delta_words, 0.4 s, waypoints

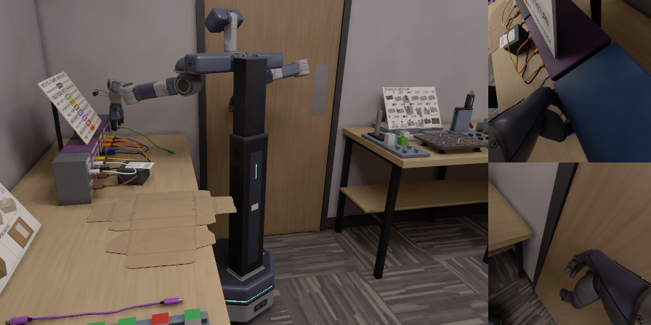R -55 494 2282, -17 98 -13, -61 0 79, 29, tips 15 25 124, 24 69 125, 6 69 125, -10 40 66, -21 40 59. L -725 542 1994, -15 91 39, -23 -42 88, 8, tips 10 -34 124, 18 -57 125, 8 -58 126, -10 -43 56, -22 -42 50. Base. Camera 667, 1 35 94, 100 -2 0

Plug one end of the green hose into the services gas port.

R left 1 tipaway 0 open 1t500500500i500500500m500500500r500500500l500500500 L left 10 tipleft 1 close 8t509467485i502517493m498516492r500501501l501501501 B500500500
